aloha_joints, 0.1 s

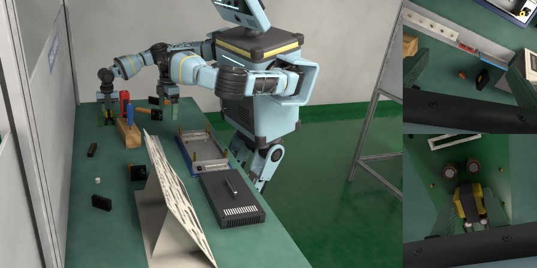R joints 87 49 -94 53 92 -72 -73, 547 -492 26, 0 1 -100, -97 23 0, 36. L joints 111 17 -92 96 99 -89 79, 433 26 235, 0 0 -100, 0 100 0, 110. Torso joints 499. Base. Camera 955 1192 806, -45 -76 -46, -88 48 6
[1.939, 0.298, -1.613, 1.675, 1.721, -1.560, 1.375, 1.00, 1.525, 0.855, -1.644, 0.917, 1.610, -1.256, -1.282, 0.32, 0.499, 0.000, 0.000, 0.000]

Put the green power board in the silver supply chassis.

[1.939, 0.300, -1.612, 1.678, 1.721, -1.559, 1.376, 1.00, 1.537, 0.865, -1.642, 0.937, 1.606, -1.269, -1.273, 0.00, 0.499, 0.000, 0.000, 0.000]
